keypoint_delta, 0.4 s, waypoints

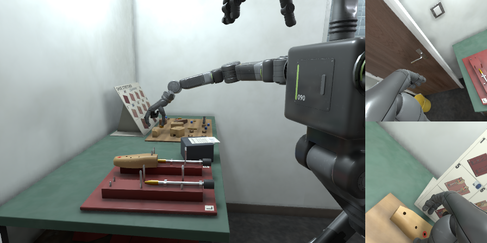R -143 294 1257, 1 100 0, -100 1 -1, 56, tips 15 11 125, 24 82 126, 7 83 126, -10 40 66, -21 39 59. L 131 -83 433, 0 100 0, 97 0 25, 96, tips 15 12 123, 21 -106 124, 4 -106 125, -13 -107 122, -28 -104 102. Base. Camera 361, 0 22 98, 100 0 0

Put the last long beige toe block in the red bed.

R501539498496500501505500501t500500500i500500500m500500500r500500500l500500500 L500500500500500500500500500 B500500500
